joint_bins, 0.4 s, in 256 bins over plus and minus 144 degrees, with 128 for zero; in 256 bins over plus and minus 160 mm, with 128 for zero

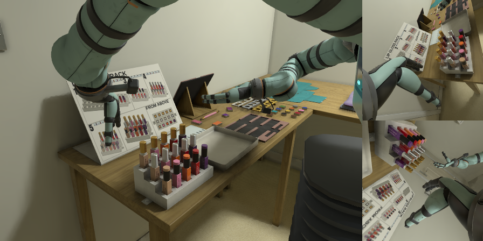R joints 44 60 -67 140 -4 -80 29, 454 -140 221, 93 -30 -20, 32 95 4, 81, tips 12 -11 103, 18 89 104, 3 90 105. L joints 115 60 -130 80 -24 43 100, 576 223 228, 0 0 -100, -46 89 0, 81, tips 13 11 103, 18 -88 105, 3 -90 105. Torso joints 265. Base. Camera 224 652 466, 37 -85 -37, -92 -40 0

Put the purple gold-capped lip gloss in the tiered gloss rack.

done
